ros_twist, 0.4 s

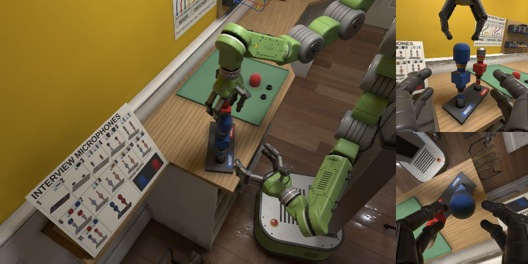R 473 169 290, 0 0 -100, 67 74 0, 64, tips 19 -40 146, 18 40 146, -18 40 146, -18 -40 147. L 366 276 205, 70 -71 0, -71 -70 0, 100, tips 19 58 147, 18 -58 146, -18 -58 147, -18 58 147. Base. Camera 435 830 946, 12 -64 -76, -98 -20 0

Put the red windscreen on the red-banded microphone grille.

right_twist: {linear: {x: -0.011, y: -0.184, z: 0.022}, angular: {x: 0.00, y: 0.00, z: 0.00}}
right_gripper: {position: 0.065}
right_thumb: {thumb_x: 0.000, thumb_y: 0.000, thumb_z: 0.000}
right_index: {index_x: 0.000, index_y: 0.000, index_z: 0.000}
right_middle: {middle_x: 0.000, middle_y: 0.000, middle_z: 0.000}
right_ring: {ring_x: 0.000, ring_y: 0.000, ring_z: 0.000}
left_twist: {linear: {x: 0.000, y: -0.001, z: 0.000}, angular: {x: 0.00, y: 0.00, z: 0.00}}
left_gripper: {position: 0.100}
left_thumb: {thumb_x: 0.000, thumb_y: 0.000, thumb_z: 0.000}
left_index: {index_x: 0.000, index_y: 0.000, index_z: 0.000}
left_middle: {middle_x: 0.000, middle_y: 0.000, middle_z: 0.000}
left_ring: {ring_x: 0.000, ring_y: 0.000, ring_z: 0.000}
cmd_vel: {linear: {x: 0.000, y: 0.000}, angular: {z: 0.000}}
